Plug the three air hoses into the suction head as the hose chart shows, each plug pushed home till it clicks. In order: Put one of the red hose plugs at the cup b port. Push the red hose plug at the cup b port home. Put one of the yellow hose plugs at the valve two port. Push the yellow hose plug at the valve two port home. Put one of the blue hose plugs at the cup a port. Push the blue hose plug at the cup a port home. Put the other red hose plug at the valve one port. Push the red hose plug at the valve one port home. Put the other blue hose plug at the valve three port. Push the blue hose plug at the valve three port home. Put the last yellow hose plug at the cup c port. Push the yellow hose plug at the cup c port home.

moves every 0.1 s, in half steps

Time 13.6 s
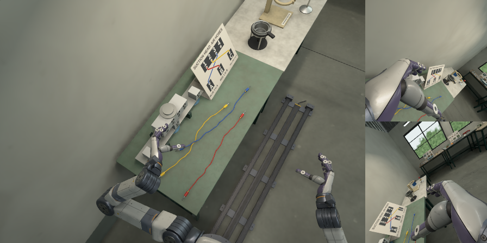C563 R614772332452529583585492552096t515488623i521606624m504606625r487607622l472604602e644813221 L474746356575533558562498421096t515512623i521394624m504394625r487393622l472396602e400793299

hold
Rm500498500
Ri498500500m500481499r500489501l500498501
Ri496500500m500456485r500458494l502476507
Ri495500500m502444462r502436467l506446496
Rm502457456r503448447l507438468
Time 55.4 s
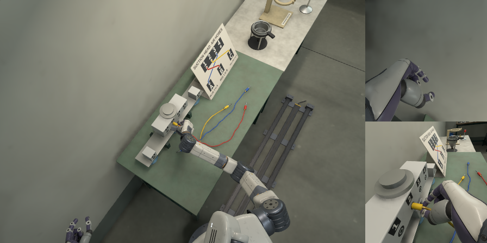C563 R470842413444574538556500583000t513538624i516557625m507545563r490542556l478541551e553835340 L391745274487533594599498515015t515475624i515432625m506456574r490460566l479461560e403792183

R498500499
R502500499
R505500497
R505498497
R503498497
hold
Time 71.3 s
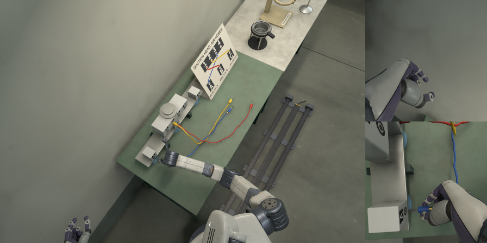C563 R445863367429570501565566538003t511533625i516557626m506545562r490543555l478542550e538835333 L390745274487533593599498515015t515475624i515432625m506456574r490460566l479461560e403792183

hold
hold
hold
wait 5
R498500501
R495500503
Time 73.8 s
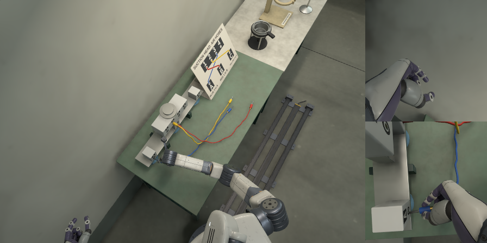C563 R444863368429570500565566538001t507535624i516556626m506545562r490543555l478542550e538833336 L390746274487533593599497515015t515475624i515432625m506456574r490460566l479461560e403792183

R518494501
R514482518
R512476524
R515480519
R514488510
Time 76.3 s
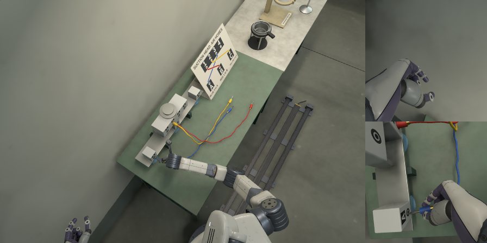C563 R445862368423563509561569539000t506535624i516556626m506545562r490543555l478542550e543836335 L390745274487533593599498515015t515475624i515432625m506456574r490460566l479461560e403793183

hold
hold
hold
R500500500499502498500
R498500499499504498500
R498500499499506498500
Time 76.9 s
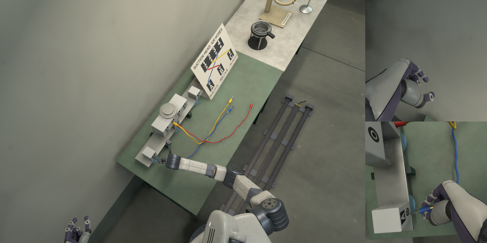C563 R445863368423564510562569537000t506535624i516556626m506545562r490543555l478542550e542837334 L390745274487533593599498515015t515475624i515432625m506456574r490460566l479461560e403793183

R498500499
R498498501
R495500503500502500500
R492500506t509516496
R490500506
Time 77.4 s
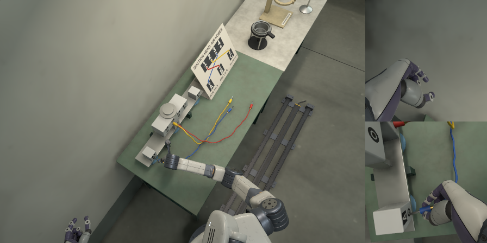C563 R444863368424564511564569535000t506536624i516556626m506545562r490543555l478542550e540836334 L390745274487533593599498515015t515475624i515432625m506456574r490460566l479461560e403793183

hold
Rt509519494i503481492
Rt510522492i504478490
R495500503t511525490i505475488
Rt511528489i505472487
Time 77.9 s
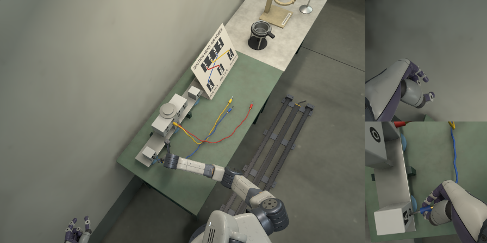C563 R443863369424565511564569535000t505537623i516556626m506545562r490543555l478542550e540836334 L390745274487533593599498515015t515475624i515432625m506456574r490460566l479461560e403793183

Rt512528488i506471485
Rt513531487i506469484
Rt509516492i502487492
Ri502490494
Rt509514493
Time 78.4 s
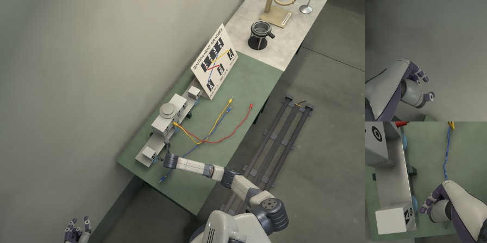C563 R443863369424564511564569535000t509552618i519537618m506545562r490543555l478542550e539835334 L390745274487533593599498515015t515475624i515432625m506456574r490460566l479461560e403793183

hold
R504498499t508513494i502491494r500500501
R518486497t507503499i500501500m500500502r500498502l501499502
R528476496500498500500t506485505i498519505m500497506r500498506l501498505
R532474497504490501500t505474506i497530506m500500508r500497507l501497506
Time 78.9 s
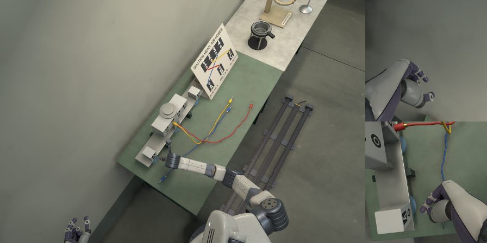C563 R446860368424564511563569535000t509550619i519540619m506544564r490542558l479541552e542836335 L390746274487533593599497515015t515475624i515432625m506456574r490460566l479461560e403793183

R530480498510480501500t505474506i498529506m500500506r500499508l501498507
R521486498514474502500t505478505m500500506l500499504
R515490500515470504500i499508501m500500502r500500502l500500503
R513492499515468504500m500500503r500500501e547496517
R513494499518468503500t501499500m500500502e546494519
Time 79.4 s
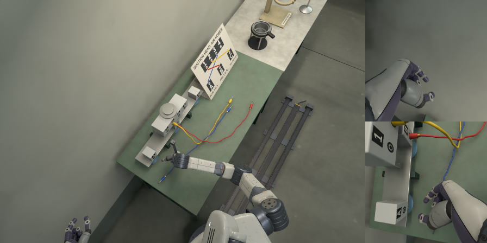C563 R452856367421562500550564558016t514525625i517568625m506544572r490540565l479539559e553837339 L390745274487533593599497515015t515475624i515432625m506456574r490460566l479461560e403793183

R512494501518468503500
R513494499515468504500i499500501
R513496499515468504500t501500500
R514498502517468505500
R512500501517468505500
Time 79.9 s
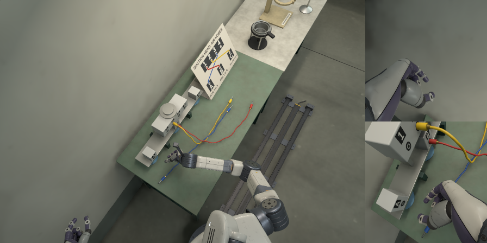C563 R455854367421560486527554580016t515525624i516569626m506543574r490540566l479539560e565836342 L390745274487533593599497515015t515475624i515432625m506456574r490460566l479461560e403793183

R513504499516468502500
R511506499516470502500
R508508500517470505500e536486512
R508508500515468504500
R510508501516468502500
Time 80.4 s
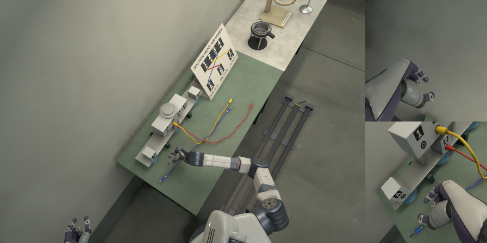C563 R458856366426561472499541591016t515525625i516569626m506543574r490540566l479539560e575833345 L390745274487533593599497515015t515475624i515432625m506456574r490460566l479461560e403793183

R508506500517468505500
R509508498517468505500
R507508498515468504500
R503510497516468502500
R499510496518468503500
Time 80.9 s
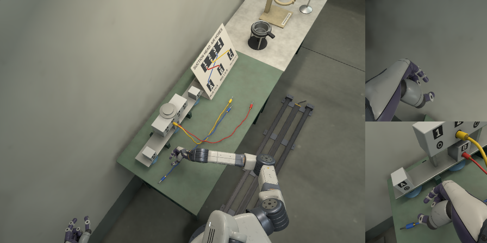C563 R460859365434564460470526592016t515525625i516569626m506543574r490540566l479539560e582829348 L390745274487533593599498515015t515475624i515432625m506456574r490460566l479461560e403793183

R497510495517468505500
R495510495515468504500
R493510494516470502500
R493510494516470502500e495474519
R491512493515468504500
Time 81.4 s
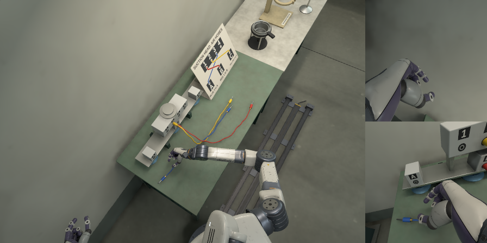C563 R459862363445569453443510581016t515525625i516569626m506543574r490540566l479539560e582823352 L390745274487533593599498515015t515475624i515432625m506456574r490460566l479461560e403792183

R491512493517468505500
R490514491515472504500
R487518486510482503500
R485520485506492502500
R493516490502496499500
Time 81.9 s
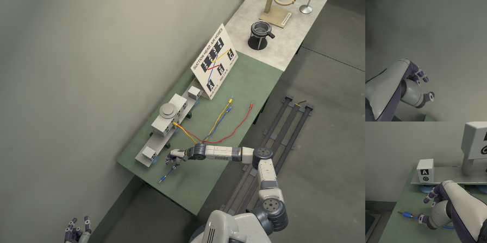C563 R456866360453573450427500568016t515525625i516569626m506543574r490540566l479539560e578821353 L390745274487533593599498515015t515475624i515432625m506456574r490460566l479461560e403792183

hold
hold
hold
hold
R490512491500502500500
R481524478
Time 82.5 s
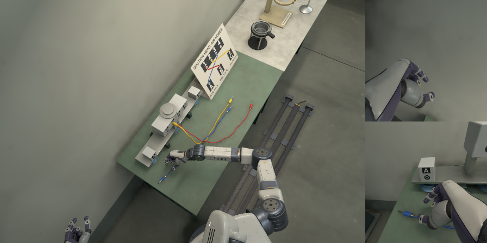C563 R456868359454573450427500568016t515525625i516569626m506543574r490540566l479539560e577822353 L390745274487533593599498515015t515475624i515432625m506456574r490460566l479461560e403792183

R476536468500504500500
R472542465
R472542467499504502500
R475540472500504500500
R479536478
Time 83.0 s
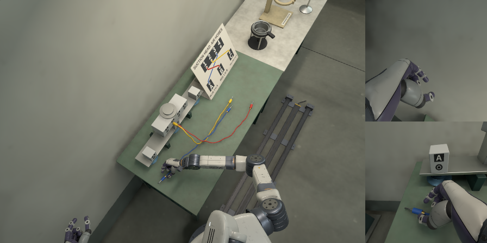C563 R448879351452573451429500570016t515525625i516569626m506543574r490540566l479539560e570831347 L390745274487533593599498515015t515475624i515432625m506456574r490460566l479461560e403792183

R484530483500502500500
R489522487
R493516490
R495510495
hold
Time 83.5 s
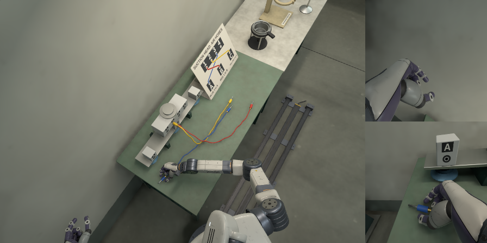C563 R445884347452573452430500571016t515525625i516569626m506543574r490540566l479539560e567834344 L390745274487533593599498515015t515475624i515432625m506456574r490460566l479461560e403792183

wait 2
R499502502t500505500i500494500
R499504502
R500506500t499505500i500494500
Rt499505500i500493500
Rt499505500i500493500
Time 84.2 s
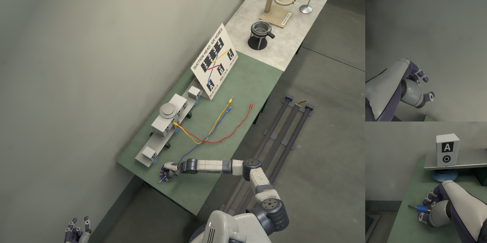C563 R445884348451573452430500571009t516530625i516563626m506543574r490540566l479539560e567834344 L390745274487533593599498515015t515475624i515432625m506456574r490460566l479461560e403792183

Rt499505499i500492499
Rt499506500i501491499
Rt499507498i501490497
Rt501518494i503480492m500500497r500500498l500501498
R501504498t503529487i506470485r500500497l501500497
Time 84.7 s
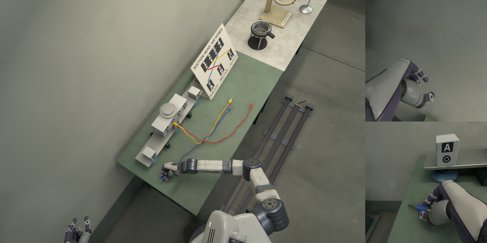C563 R445884348451573452430500571003t516533625i516559627m506543574r490540566l479539560e567834344 L390745274487533593599498515015t515475624i515432625m506456574r490460566l479461560e403793183

R501496498t503532486i507469484m500500497
R502486501t503532485i507469484m500500497r500500497l501500497e504492507
R501470502t502525490i505475489m500500497r500500497e507488512
R503462503t501516495i503483494m500500497l500500498e509488513
R503474503t501515495i503484494m500500497r500500497l500500498
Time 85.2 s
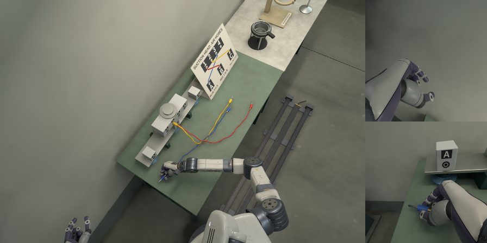C563 R446879348452573452430500571002t516533625i516558626m507544569r490540561l479539555e568832345 L390746274487533593599498515015t515475624i515432625m506456574r490460566l479461560e403793183

Rm500500497l500500498
Rm500500497r500501497l500501498
hold
Rm500500497l500501498
R504490499498504499500r499501498
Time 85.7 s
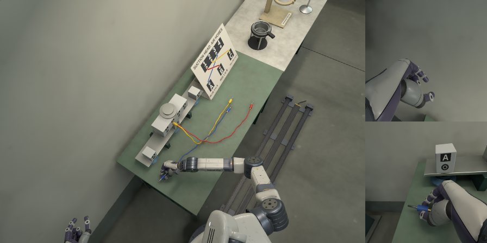C563 R446878348452573452430500571003t516533625i516558626m507544565r491541558l479540552e568832346 L390745274487533593599498515015t515475624i515432625m506456574r490460566l479461560e403793183

R512470501494510500500
R515458504488518499500m500501499r499501499l500501499
R517458505482526497500
R517462505480530496500
R515466504480530496500t501518494i502482493r500501500
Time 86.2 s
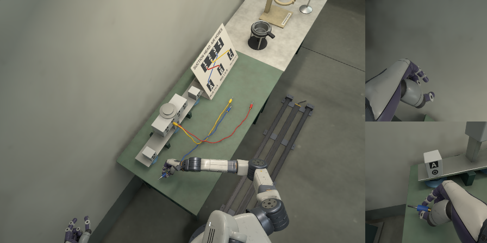C563 R450868349444568453445511583003t516533625i516558626m507545563r490542556l478541551e573835343 L390745274487533593599498515015t515475624i515432625m506456574r490460566l479461560e403793183

R513468504480530496500t501516495i502484494
R513468504480530496500
R515470504480530496500t502518494i503482493
R515470504480530498500t502516495i503484494
R515472506480530496500t502518494i503482493e500506492
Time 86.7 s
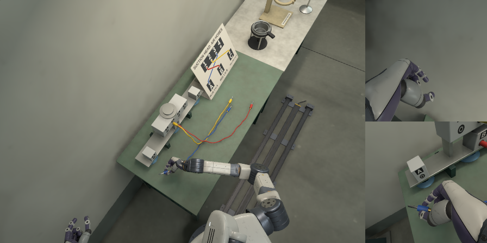C563 R453859351432561459471529591003t515533625i516558626m507545563r490543556l478541551e575840338 L390745274487533593599498515015t515475624i515432625m506456574r490460566l479461560e403793183

R516474509480530496500t502516495i503484494e495504495
R516472511480530496500t502518494i503482493e493506494
R516476509480530496500t503516495i503484494r500501499e491506493
R517478513480530496500t503518494i503482493
R518482518480530496500t503516495i503484494
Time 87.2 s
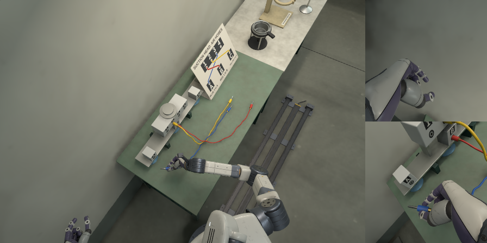C563 R458852354424556469498547588003t515533625i516558626m507545563r490543556l478541551e573841336 L390745274487533593599498515015t515475624i515432625m506456574r490460566l479461560e403792183

R519488522480530496500
R516494525480530496500
R510500530480530496500
R501508532480528496500
R491512533480530496500
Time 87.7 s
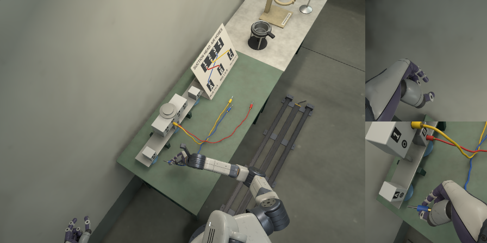C563 R461850362418554481523562575003t515533625i516558626m507545563r490543556l478541551e569842335 L390745274487533593599498515015t515475624i515432625m506456574r490460566l479461560e403792183

R483516532480530496500
R475518530484526498500
R469520529488520499500e460494503
R471518523494512498500
R476514518498504499500
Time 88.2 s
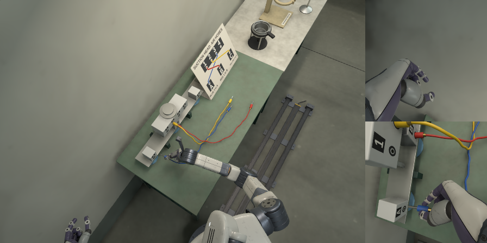C563 R454855370416554491539571559003t515533625i516558626m507545563r490543556l478541551e558842334 L390746274487533593599497515015t515475624i515432625m506456574r490460566l479461560e403793183

R482508512
hold
hold
hold
Rt504516494
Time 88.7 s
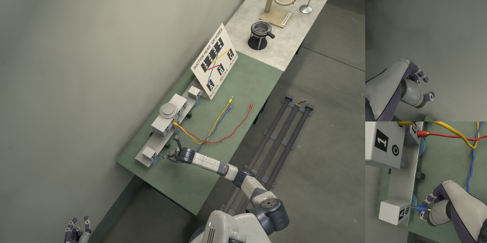C563 R452856371416553491539571559003t515533625i516558626m507545563r490543556l478541551e556841334 L390745274487533593599498515015t515475624i515432625m506456574r490460566l479461560e403793183

hold
hold
hold
hold
R493506496498502499500
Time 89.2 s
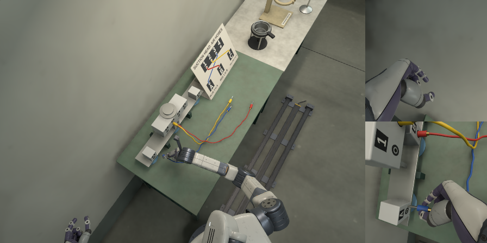C563 R452856371416553491539571559003t517533624i516558626m507545563r490543556l478541551e556841334 L390745274487533593599498515015t515475624i515432625m506456574r490460566l479461560e403793183

R486514490499502498500
R485516487499502498500
R484516489499504498500
R484514489499504498500
R485514487499504498500
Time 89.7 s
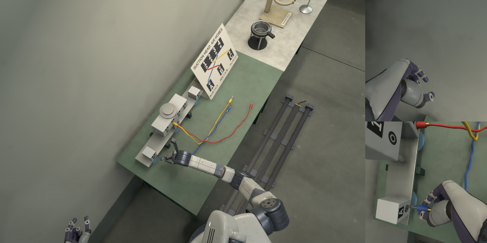C563 R448860369417555492541571557003t517533624i516558626m507545563r490543556l478541551e552842332 L390745274487533593599497515015t515475624i515432625m506456574r490460566l479461560e403793183

R487516488499504498500
R487516488499504498500
hold
hold
R500500500
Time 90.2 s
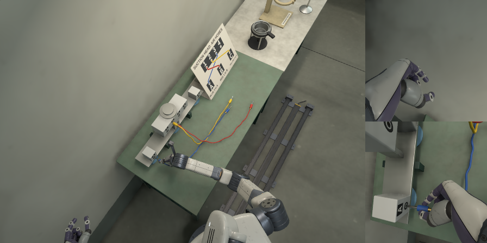C563 R445863366417556494544571555003t517533624i516558626m507545563r490543556l478541551e549842330 L390746274487533593599497515015t515475624i515432625m506456574r490460566l479461560e403793183

hold
hold
hold
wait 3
R500498500
R500498500500502500500
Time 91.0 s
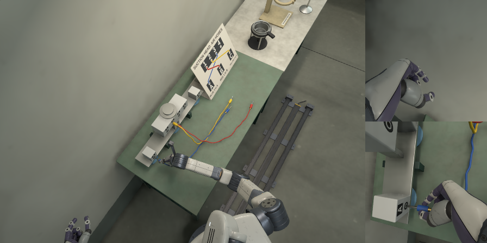C563 R445863366417556494544571555003t517533624i516558626m507545563r490543556l478541551e549842330 L390745274487533593599498515015t515475624i515432625m506456574r490460566l479461560e403793183

R498498501
R495500503
R493500504
R490500506
hold
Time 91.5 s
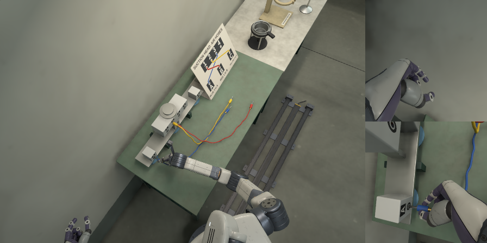C563 R443863368417556495544571555003t517533624i516558626m507545563r490543556l478541551e547842330 L390745274487533593599498515015t515475624i515432625m506456574r490460566l479461560e403793183

hold
Rt499515496i502483494
hold
hold
hold
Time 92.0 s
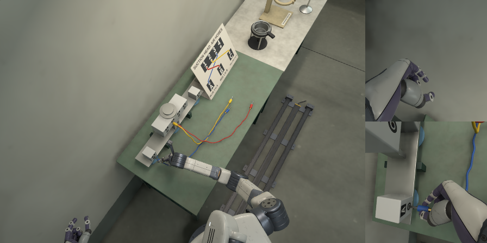C563 R444863368417556495544571555003t515533625i516558626m507545563r490543556l478541551e547842331 L390745274487533593599498515015t515475624i515432625m506456574r490460566l479461560e403793183

hold
hold
R496500501t502517495i503481493
R493500504t502517494
R490498506t502518494
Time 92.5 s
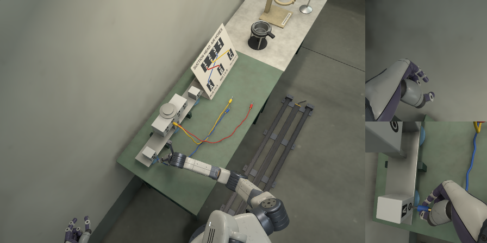C563 R443863368417556495545571555003t514533625i516558626m507545563r490543556l478541551e546841331 L390745274487533593599498515015t515475624i515432625m506456574r490460566l479461560e403793183

R493498504
R496498501i503480492
R496498501500500500500
Rt503521492i504476490
R498500499t503524490i505473488
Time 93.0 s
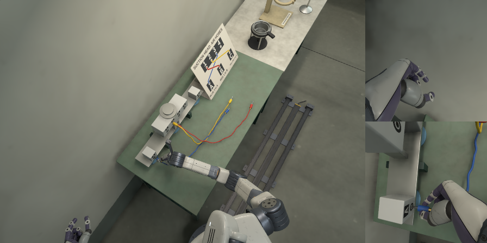C563 R442863369418556495545571555003t514534624i517558626m507545563r490543556l478541551e545841331 L390745274487533593599498515015t515475624i515432625m506456574r490460566l479461560e403793183

Rt504528488i506470485
Rt504530486i504467482
Rt505535483i506462478
R496498499i507463479
hold
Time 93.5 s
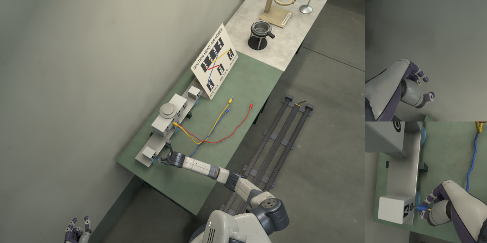C563 R442863369418556495545571555002t514534624i516558626m507545563r490543556l478541551e545841331 L390745274487533593599498515015t515475624i515432625m506456574r490460566l479461560e403793183

R494498500
hold
R491498502
R489498503
R486498504
